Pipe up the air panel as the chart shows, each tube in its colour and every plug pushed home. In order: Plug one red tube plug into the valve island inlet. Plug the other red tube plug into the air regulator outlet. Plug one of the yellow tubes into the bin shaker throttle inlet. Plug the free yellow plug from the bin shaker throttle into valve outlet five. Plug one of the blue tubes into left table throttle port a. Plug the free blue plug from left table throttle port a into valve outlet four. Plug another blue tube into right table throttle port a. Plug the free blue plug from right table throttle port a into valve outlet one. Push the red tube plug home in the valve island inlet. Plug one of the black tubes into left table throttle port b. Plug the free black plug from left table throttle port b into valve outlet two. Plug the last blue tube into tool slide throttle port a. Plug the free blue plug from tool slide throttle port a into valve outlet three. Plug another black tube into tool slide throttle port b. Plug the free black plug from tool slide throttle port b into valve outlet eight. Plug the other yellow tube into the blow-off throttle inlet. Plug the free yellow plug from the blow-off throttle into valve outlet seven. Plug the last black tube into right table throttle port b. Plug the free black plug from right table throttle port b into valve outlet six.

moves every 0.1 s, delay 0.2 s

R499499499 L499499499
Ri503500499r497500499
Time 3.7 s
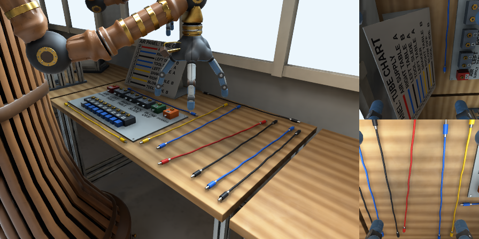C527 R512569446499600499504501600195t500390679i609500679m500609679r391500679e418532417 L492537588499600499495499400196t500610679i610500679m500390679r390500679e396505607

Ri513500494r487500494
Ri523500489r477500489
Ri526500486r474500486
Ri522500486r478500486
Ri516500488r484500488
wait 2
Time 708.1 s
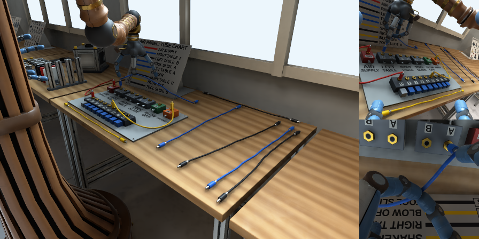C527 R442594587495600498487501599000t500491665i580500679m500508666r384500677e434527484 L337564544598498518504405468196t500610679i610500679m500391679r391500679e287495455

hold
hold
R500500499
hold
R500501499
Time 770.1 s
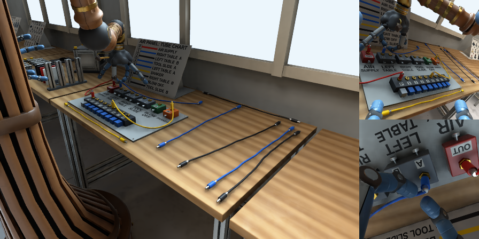C527 R424605583499600499535501594013t500484663i646500657m500516663r355500658e430530480 L337564544598498518504405468196t500610679i610500679m500391679r391500679e287495455

R501494499
R501493499
R501493499
R500496499
hold
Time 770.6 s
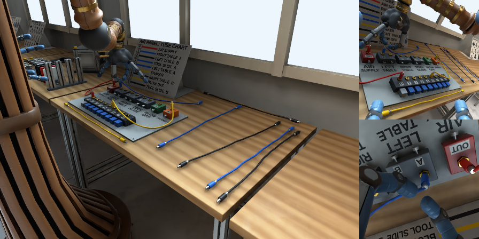C527 R424603583499600499535501594013t500484663i646500657m500516663r355500658e430530480 L337564544598498518504405468196t500610679i610500679m500391679r391500679e287495455

hold
hold
R499499499t500505500m500495500
R498499499
R496499500t500505500
R495499501t500505500m500495500
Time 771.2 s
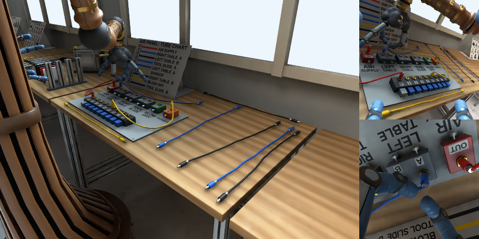C527 R424602583499600499535501594009t500486663i646500657m500514663r355500658e430530480 L337564544598498518504405468196t500610679i610500679m500391679r391500679e287495455

R495499501t500505500m500495500
R495499501t500505500m500495500
R496499501t500501498i499500501m500498498
R498499500t500504497i496500504m500494496r505500504
Ri493500506m500493495r508500506
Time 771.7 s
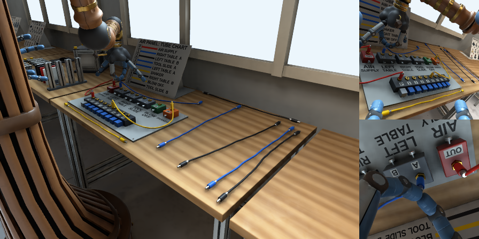C527 R421602584499600499535501594000t500492664i646500657m500509664r355500658e429529481 L337564544598498518504405468196t500610679i610500679m500391679r391500679e287495455

Ri492500506m500494496
Ri492500506r508500506
Ri492500506r507500505
R500500499t500504497i492500505r507500505
R500501499i492500505r507500505
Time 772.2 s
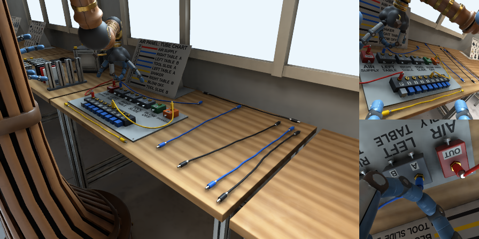C527 R421602584499600499535501594000t500493663i637500665m500508663r364500665e429529481 L337564544598498518504405468196t500610679i610500679m500391679r391500679e287495455

R501503499i492500505r507500504
R501504499i493500504r507500504
R501504500i493500504r507500504
R500504500
R500504499r504500503
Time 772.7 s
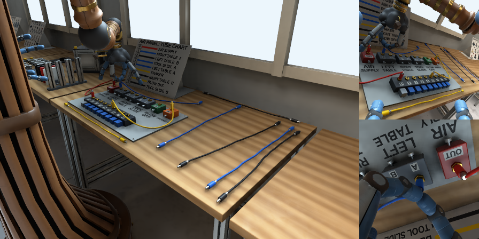C527 R421603584499600499535501594000t500493663i625500672m500508663r374500671e429529481 L337564544598498518504405468196t500610679i610500679m500391679r391500679e287495455

R500505498
R500507497
R500508497
R500508497
R500508498m500495498
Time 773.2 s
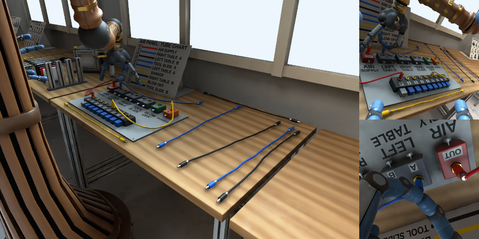C527 R421604585499600500535500594000t500494661i622500674m500507661r379500675e429529482 L337564543598498518504405468196t500610679i610500679m500391679r391500679e287495455

R500507498
R500507498
R500508498
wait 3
R501504498t500501500i502500499m500497499r498500499
R501499497t500496501i511500494m500502500r488500493
R500493498t500490502i516500490m500508502r484500490
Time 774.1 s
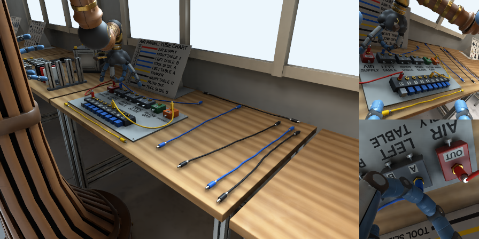C527 R421605585500600500535500594000t500494661i622500674m500507661r379500675e429529482 L337564543598498518504405468196t500610679i610500679m500391679r391500679e287495455

R500487499t500489502i516500489m500510502r484500489
R501485499i515500488m500509502r486500489
R503487497i511500492r489500491
R511489491m500502500
R520489485
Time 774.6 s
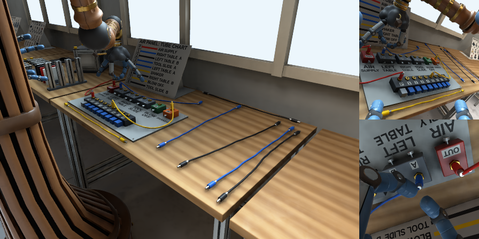C527 R421600585499600500535500594014t500483663i641500661m500517663r359500662e429529481 L337564544598498518504405468196t500610679i610500679m500391679r391500679e287495455

R529490477
R536491473500499500500
R541493472
R543496475
R541498480
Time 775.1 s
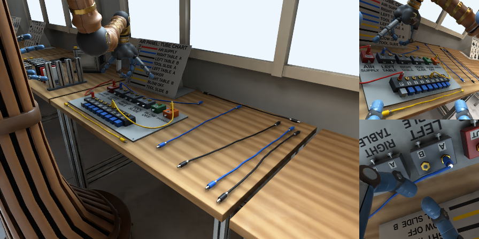C527 R435595574499600500534500594015t500483663i646500657m500518663r354500658e430532472 L337564544598498518504405468196t500610679i610500679m500391679r391500679e287495455

R539500483499500499500
R539500485
R540501485
R542503485
R543505485
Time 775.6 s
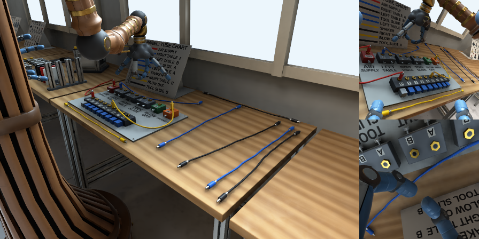C527 R457594564499600500534500594015t500483663i646500657m500518663r354500658e432534464 L337564544598498518504405468196t500610679i610500679m500391679r391500679e287495455

R543506485
R543506486
R542507487
R540507489
R537507490
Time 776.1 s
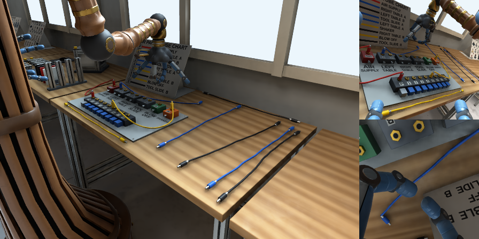C527 R480597556499600500534501594015t500483663i646500657m500518663r354500658e436534463 L337564544598498518504405468196t500610679i610500679m500391679r391500679e287495455

R535507491
R532507493
R527508494
R523508496
R520508497
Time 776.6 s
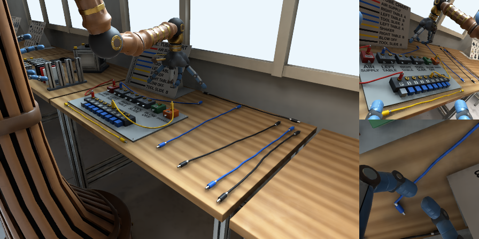C527 R500601552499600499534501594015t500483663i646500657m500518663r354500658e442533465 L337564544598498518504405468196t500610679i610500679m500391679r391500679e287495455

R518508497
R517509497
R517509498
R516509498
R514510498
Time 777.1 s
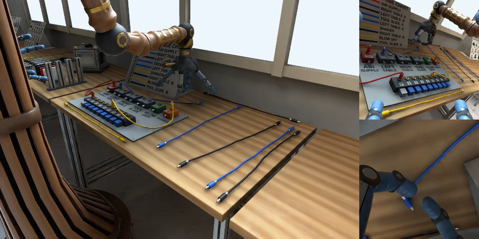C527 R510606550499600499534501594015t500483663i646500657m500518663r354500658e447531468 L337564544598498518504405468196t500610679i610500679m500391679r391500679e287495455

R513510498
R512511498
R510512499
R508512499
R507511499
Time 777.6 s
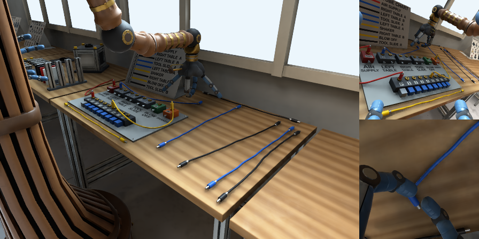C527 R518613550499600499534501594015t500483663i646500657m500518663r354500658e451529471 L337564544598498518504405468196t500610679i610500679m500391679r391500679e287495455

R504509499
R501506499500499500500
R500503499
hold
hold
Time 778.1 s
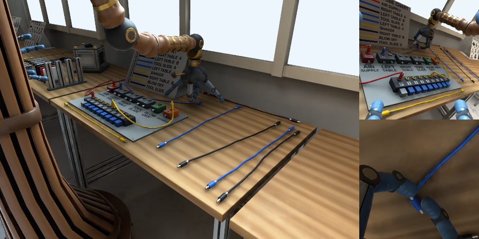C527 R520618550499600499533501594015t500483663i646500657m500518663r354500658e454528473 L337564544598498518504405468196t500610679i610500679m500391679r391500679e287495455

hold
hold
hold
R499499500
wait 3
R501501499
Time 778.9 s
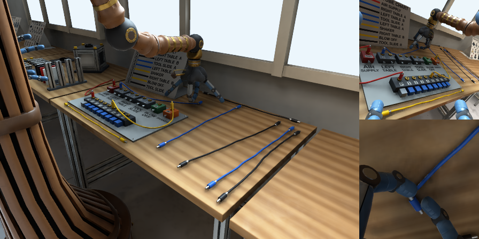C527 R520618550499600499533501594015t500483663i646500657m500518663r354500658e454528473 L337564544598498518504405468196t500610679i610500679m500391679r391500679e287495455

R502503499
R502504499
R502505499
R501506499
R500505499
R499504499
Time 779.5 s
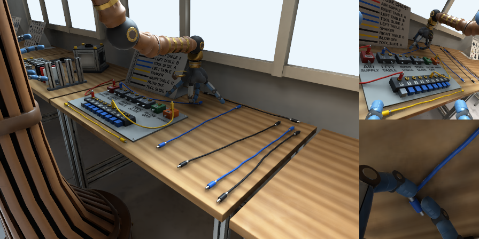C527 R521620550499600499533501594015t500483663i646500657m500518663r354500658e455527474 L337564544598498518504405468196t500610679i610500679m500391679r391500679e287495455

R499504499
R499503499
hold
R500500499
R500500499
